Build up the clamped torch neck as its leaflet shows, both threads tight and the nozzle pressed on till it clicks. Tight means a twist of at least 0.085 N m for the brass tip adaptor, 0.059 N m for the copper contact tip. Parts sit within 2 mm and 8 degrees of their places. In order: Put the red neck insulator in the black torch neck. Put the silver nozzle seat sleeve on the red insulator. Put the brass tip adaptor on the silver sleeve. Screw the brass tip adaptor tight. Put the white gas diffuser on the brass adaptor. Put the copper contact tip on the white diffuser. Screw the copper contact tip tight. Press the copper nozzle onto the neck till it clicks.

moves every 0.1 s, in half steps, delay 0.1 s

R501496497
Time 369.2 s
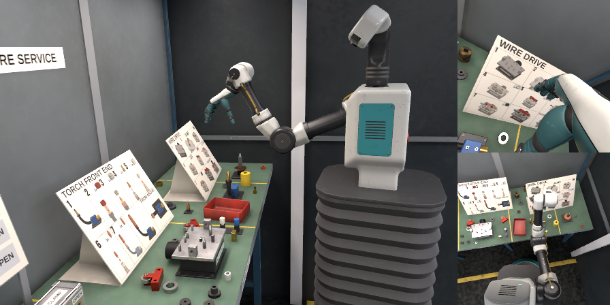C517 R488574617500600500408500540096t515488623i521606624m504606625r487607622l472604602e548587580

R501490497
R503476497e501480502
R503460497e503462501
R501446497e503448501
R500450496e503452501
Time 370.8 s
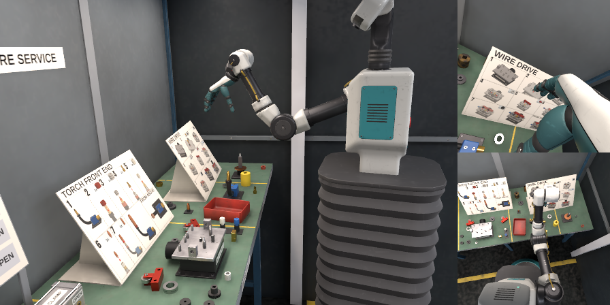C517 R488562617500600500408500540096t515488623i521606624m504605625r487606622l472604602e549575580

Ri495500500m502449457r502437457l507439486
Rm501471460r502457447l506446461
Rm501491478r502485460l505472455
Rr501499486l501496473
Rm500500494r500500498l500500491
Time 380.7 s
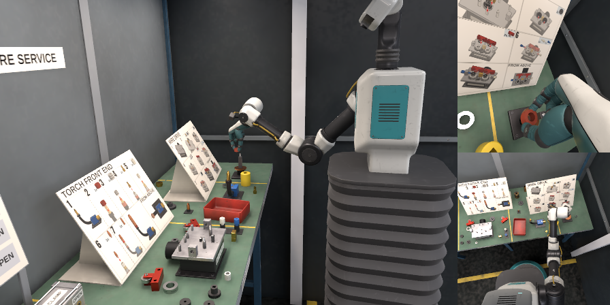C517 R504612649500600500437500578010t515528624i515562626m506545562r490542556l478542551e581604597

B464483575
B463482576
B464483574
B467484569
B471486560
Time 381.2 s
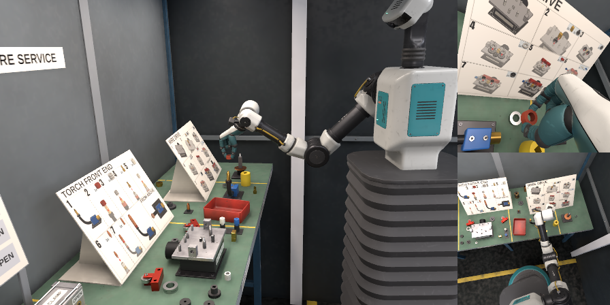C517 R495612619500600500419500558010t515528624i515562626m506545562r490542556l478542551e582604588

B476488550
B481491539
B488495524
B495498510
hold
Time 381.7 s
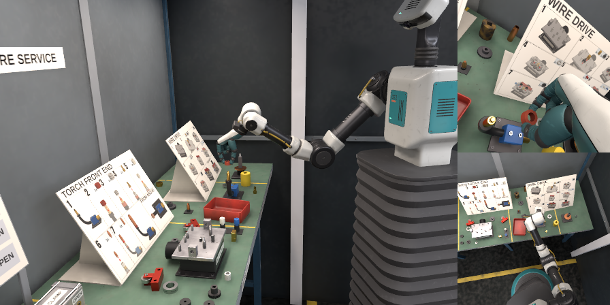C517 R494612600500600500410500544010t515528624i515562626m506545562r490542556l478542551e584604584

hold
hold
hold
hold
hold
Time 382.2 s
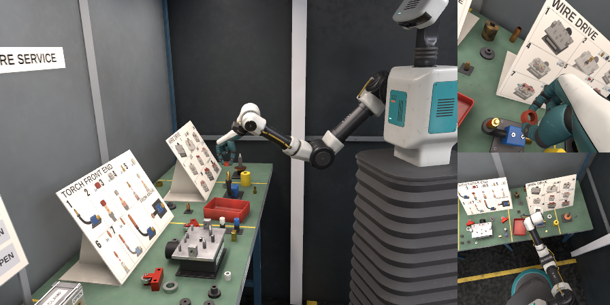C517 R493613599501600500410501544010t515528624i515562626m506545562r490542556l478542551e584604584

hold
hold
R502494495
R503488481500504500500
R505478464500508500500
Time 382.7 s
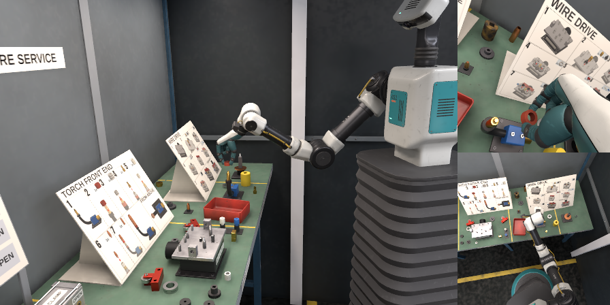C517 R493612599500600500410500544010t515528624i515562626m506545562r490542556l478542551e584604584

R506468444500512500500
R505466436500514500500
R504486451502510499500
R504508471502506499500
R503512490
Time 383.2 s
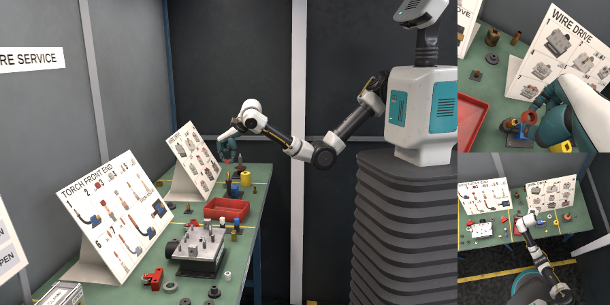C517 R494607587500600500415500552010t515528624i515562626m506545562r490542556l478542551e582601571

hold
hold
hold
hold
hold
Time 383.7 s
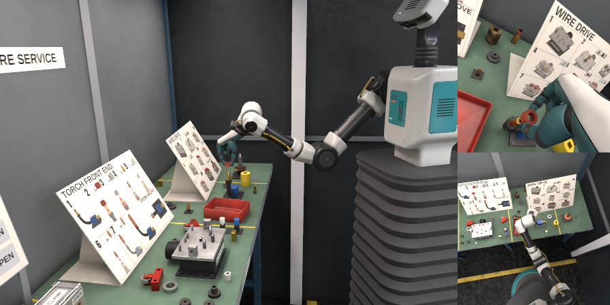C517 R494609587501600500415500553010t515528624i515562626m506545562r490542556l478542551e583602570

R504508499
R502522499
R502530499
R502528499
R504522499
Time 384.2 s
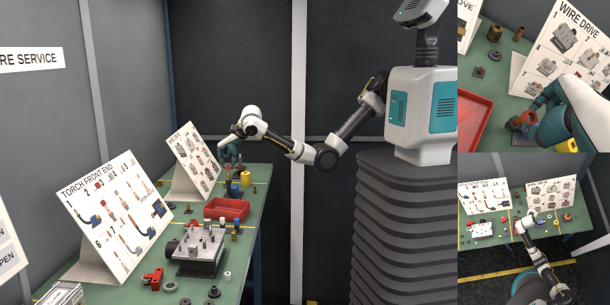C517 R494613586501600500415500553010t515528624i515562626m506545562r490542556l478542551e584603571

R502514499
R502506499
hold
hold
R503496497
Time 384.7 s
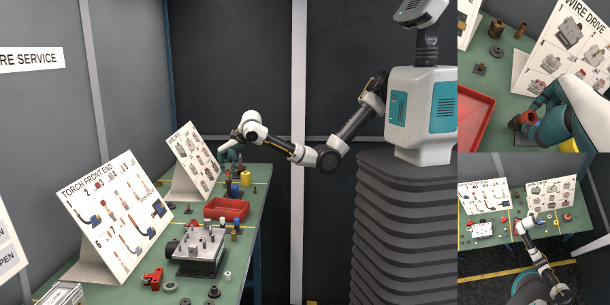C517 R494617587501600500415500553010t515528624i515562626m506545562r490542556l478542551e586605571

hold
hold
R503504497
R503514497
R504522499
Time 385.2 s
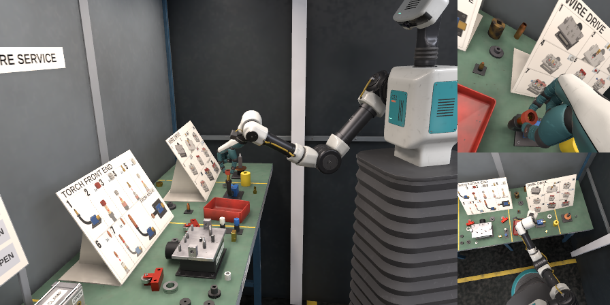C517 R494618587501600500415500553010t515529624i515562626m506545562r490542556l478542551e586605571

R504522499
R504520499
R501516497
R501508497
hold
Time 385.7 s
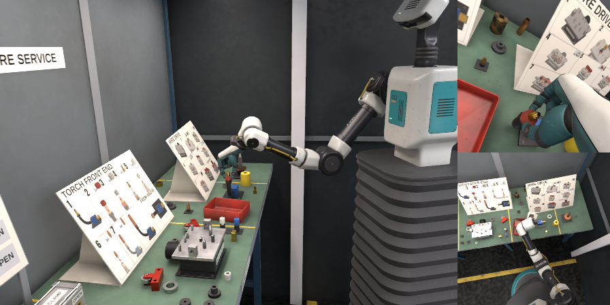C517 R494624587501600500415501553010t515529624i515562626m506545562r490542556l478542551e588607571

hold
Rt501506499i501494499
Rt500499500i500499500
Rt500498500i500502500
R504494499500498500500t500496500i500504500
R504476499t500494500i500508500m500500502r500499502l500499501
R502450499m500499507l501497503
R501420504t501498500m500500507r500499506l501498505
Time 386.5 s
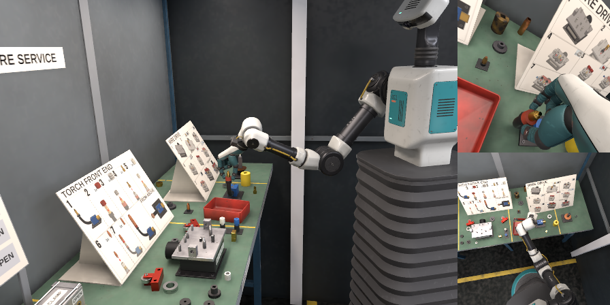C517 R494623587501600500415501552017t515524624i515567626m506545563r490542557l478541551e588607571

R505408513i500501499m500500506r500499504
R511420545501502502500t500501500m500501503
R518448579500504500500m500500502r500500502l500500502
R522480601500506500500m500500502r500500502
R525498608500506500500m500500502r500500502l500500502
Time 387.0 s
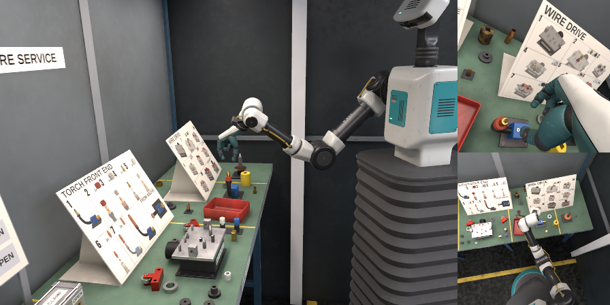C517 R496605595500600500415500553021t515522624i515571625m506545571r490540562l479539556e582602578

R525510608500506500500m500500502r500500502l500500502
R524508605500504500500r500500502
R524508605500504500500m500500501r500500502
R525508606500506500500m500499501l501500501
R525510608500506500500
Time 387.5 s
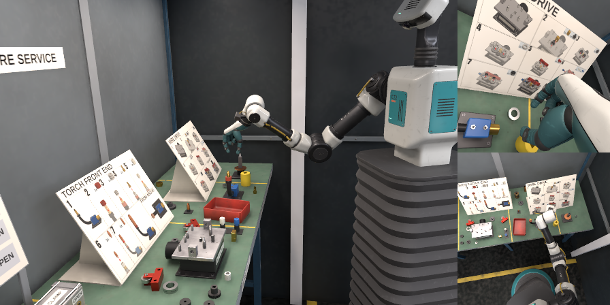C517 R501608623500600500418500557020t515523624i515571625m506544573r490540565l478539559e589602605

R523510609501506502500m500499501
R523510607501506502500m500500501
R523508607
R524508605500504500500
R525508608500506500500
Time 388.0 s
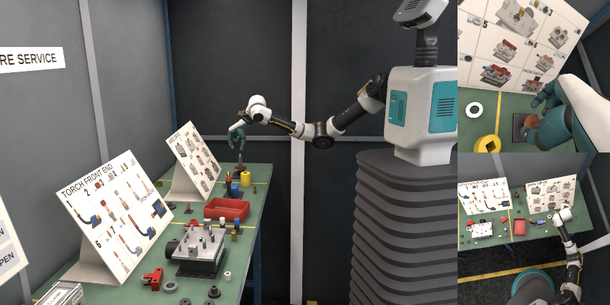C517 R506611651500600500420500561020t515523624i515571625m506543574r490540566l479539560e600594629

R525510606500506500500
R522514605501506502500
R522528599501506502500
R522544594
R517568577502504499500
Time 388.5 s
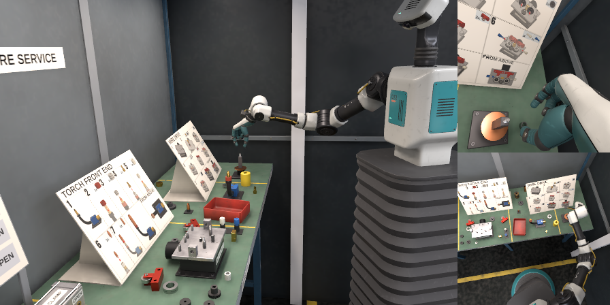C517 R512616679500600499424501565020t515523624i515571625m506543574r490540566l479539560e607584642

R513584555
R507596529
R505592513
R503576501
R502552495
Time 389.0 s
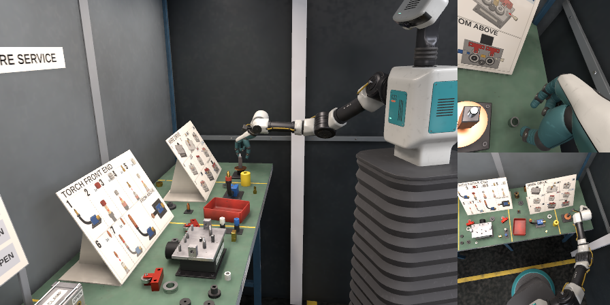C517 R514637693501600499425501566020t515523624i515571625m506543574r490540566l479539560e604588638

R500522494
R502506495
hold
hold
R503506497
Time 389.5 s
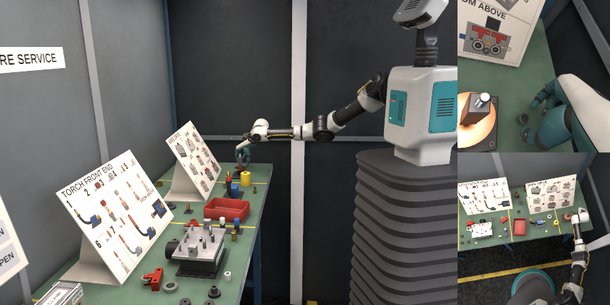C517 R514645693501600500425500566020t515523624i515571625m506543574r490540566l479539560e602590635

R501518497
R501524497
R500520496
R502512495
hold
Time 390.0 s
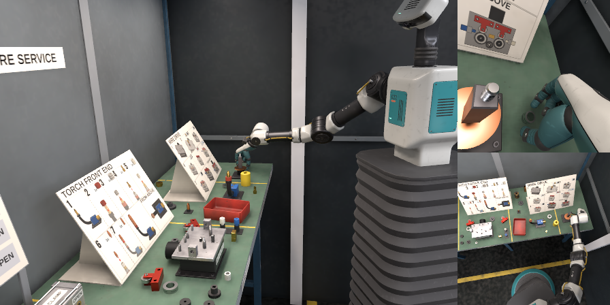C517 R514650693501600500425501566020t515523624i515571625m506543574r490540566l479539560e599591632

hold
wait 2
Rt500505500i500496500
R504494499
Rt500505500
Rt500505500i500496500
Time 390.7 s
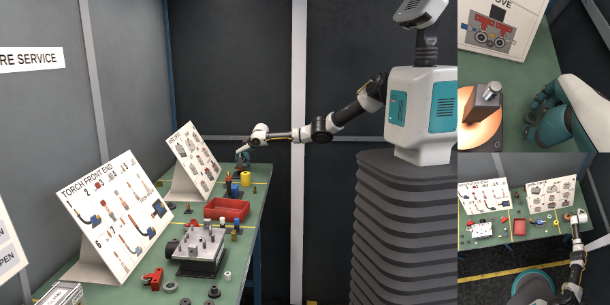C517 R514650693501600500425500566014t515527624i515568625m506543574r490540566l479539560e599591632

Rt500504500
R503496497501498502500t500504500i500496500
Rt500504500i500496500
R504492499t500504500i500496500
R504474499t500502500i500496500
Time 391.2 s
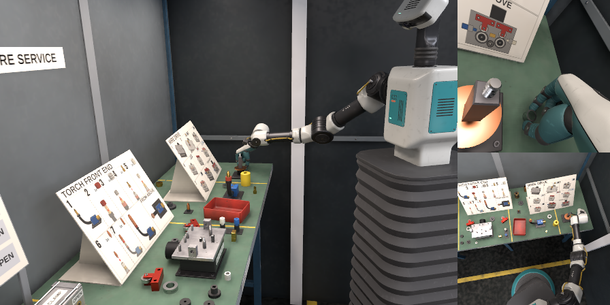C517 R514650693500600500424500565007t515532625i516564625m506543574r490540566l479539560e600591632

R503452497t500503499i500497499
R502424495t501508497i501493497m500500497r500500498l500500498
R503404490t501512496i501490497r500500497
R502392482500496500500m500500497l501500497
R499392470m500500497r500500497
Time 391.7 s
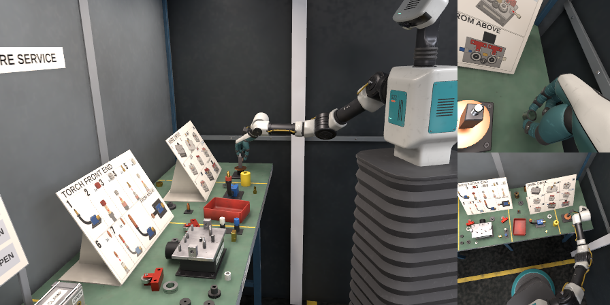C517 R514634692500600501424499565004t515534624i515563625m506544572r490540564l479539558e605588638

R493398455497494499500i502490497m500500497r500500497l501501497
R490404442497492499500m500500497
R486420426499490498500m500500497r500500497l500500498
R485434413500488500500m500500497l500500498
R483452401500486500500m500500497r500501497l500500498
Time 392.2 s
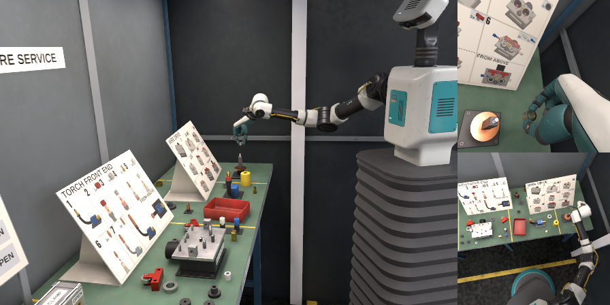C517 R511611678500600501420500560004t515534624i516562625m507544568r490540560l479540554e608582644

R483466397499486498500
R481480396499486498500m500500497r500501498l500501498
R480490394498486501500
R481496391498484501500
R481498391500484500500t501510497m500501499r500501499l500501499
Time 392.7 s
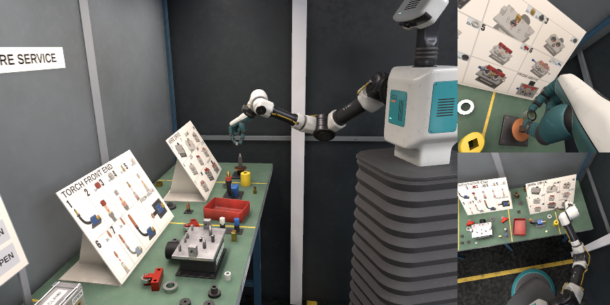C517 R507606652500600500413500549004t515534624i516562625m507544563r490541557l478541552e603589636

R481498391500486500500
R481496391500486500500
R481496391499484498500r499501499
R482498393499484498500
R481498391500486500500
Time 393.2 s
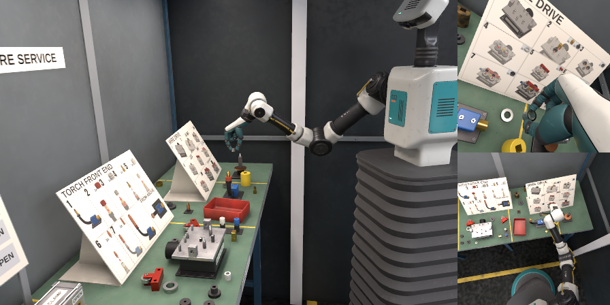C517 R502606625501600500407500537005t515534624i516562625m507545563r490542556l478542551e593599615

R481496391500486500500
R481496391500486500500
R482498393500486500500
R483498397500486500500
R486500409500486500500
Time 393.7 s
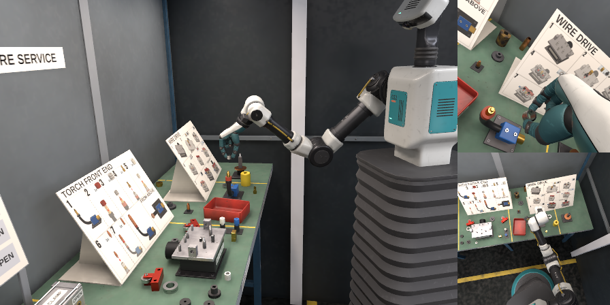C517 R496606597501600500403500525005t515534624i516562625m507545563r490542556l478542551e585603590

R493512438
R498520468500496500500
R500516489
hold
R501498497
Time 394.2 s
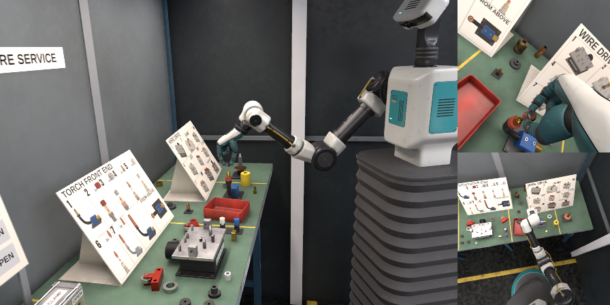C517 R494609587501600501402501520005t515534624i516562625m507545563r490542556l478542551e584604578

hold
hold
R504496499
R504498499
R506508500501500504500
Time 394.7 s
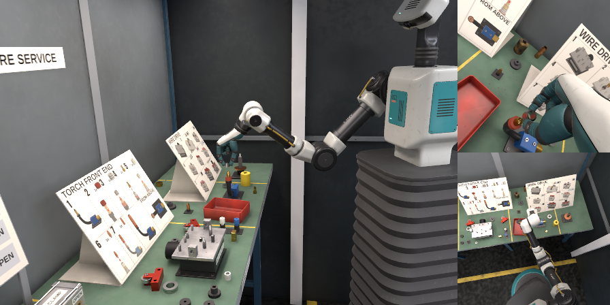C517 R494610586501600500402501520005t515534624i516562625m507545563r490542556l478542551e584604578

R508518499502500506500
R507524497500500506500
R505524496
R504522499501500502500
R504514499
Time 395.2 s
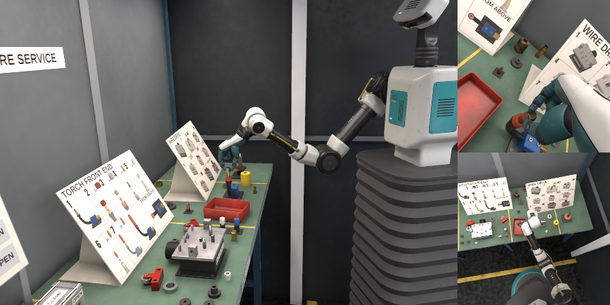C517 R495615586497600501402497520005t515534624i516562625m507545563r490542556l478542551e588607578

R502506499
hold
hold
hold
R503504497
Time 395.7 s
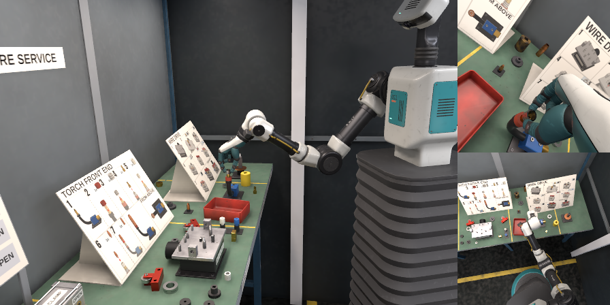C517 R495617587497600501402497520005t515534624i516562625m507545563r490542556l478542551e589608578

R503512497
R503516497
R504510499
hold
R503500497
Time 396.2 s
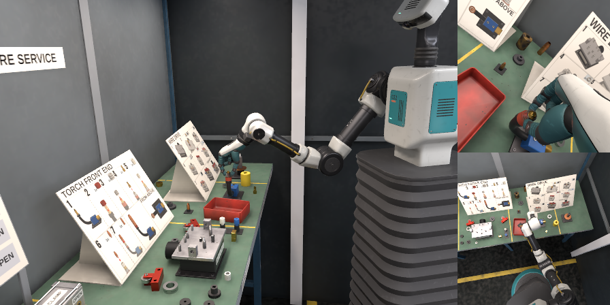C517 R495620587497600501402497520005t515534624i516563625m507545563r490542556l478542551e591609578

hold
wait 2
Rt501504499i500494499
Rt500499500i500499500
Rt500498500i500502500
R504492499500498500500t500496500i501504500
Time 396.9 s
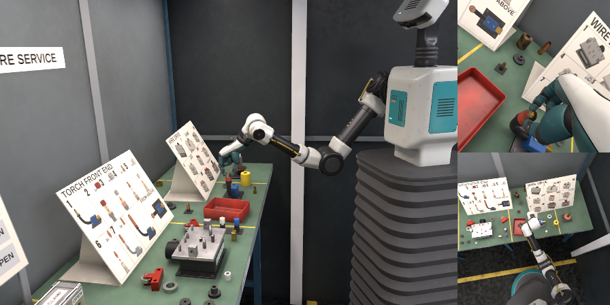C517 R495620586497600501402497520006t515534624i515564626m507545563r490542556l478542551e591609578

R504474499t500496500i500504500
R505452502501498502500
R523448519500490500500t500496500m500499504r500498502l500499501
R544462541499482498500m500498507r500498506l501498506
R562488559499474498500t501497500m500498508r500500505l500499504
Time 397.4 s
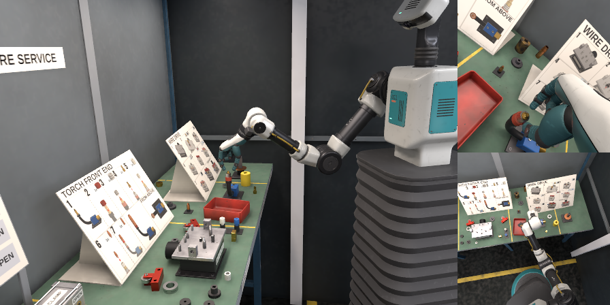C517 R497614588497600501401497516013t514529624i516568626m507545563r490542556l478541551e589608580

R572510568499468498500m500500506r500500504l500499503
R577524571499466498500m500501504r500500502l500500502
R576532569499466496500m500500502r500500502
R568550559499470496500m499500502r500500502
R558570548499474496500r500500502l501500502
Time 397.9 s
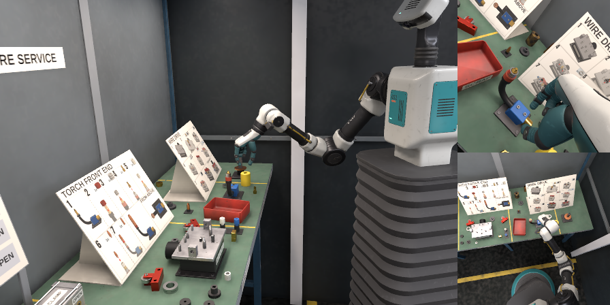C517 R514617605498600501401499490015t515526624i515569626m507543573r490541562l478540556e607608616

R540588531499482498500r500500502
R523592519499490498500r500500502
R511578506l500500501
R503552501r500499501
R499526498
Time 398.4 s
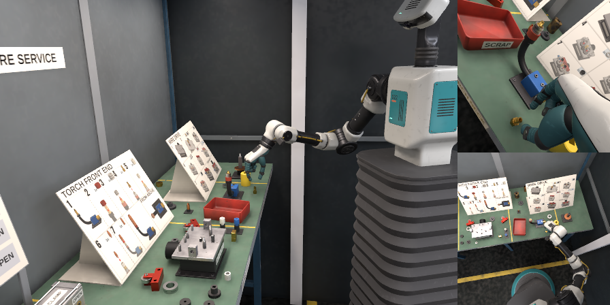C517 R523637613501600500403501476015t515526624i516569626m506543574r490541565l479540559e624605630

R499508498501500502500
R501498497
hold
hold
R501508497500496500500
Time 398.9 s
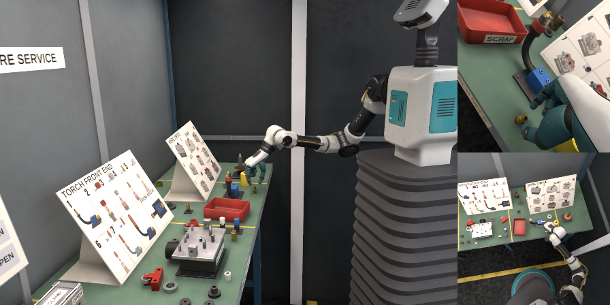C517 R523641613500600500403500476015t515526624i516569626m506543574r490540566l478540559e624606629

R499522498500492500500
R499530498500488500500
R499528498500488500500
R501526497500490500500l501499501
R501522497500492500500
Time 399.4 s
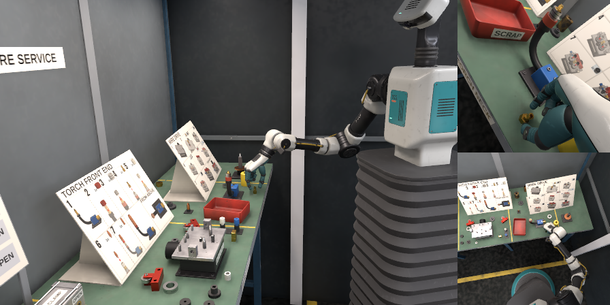C517 R523646613500600500405500469015t515526624i516569626m506543574r490540566l478540559e625607627

R501512497500494500500
R499502498
hold
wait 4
R499498498
hold
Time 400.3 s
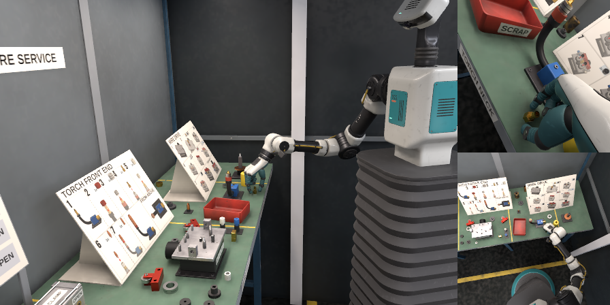C517 R523650613500600500406500465015t515526624i516569626m506543574r490540566l479539560e624608626

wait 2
Rt500504501i500494500
hold
Rt500504500i500494499
R501498497500498500500t500506500i500493500
Rt500506500
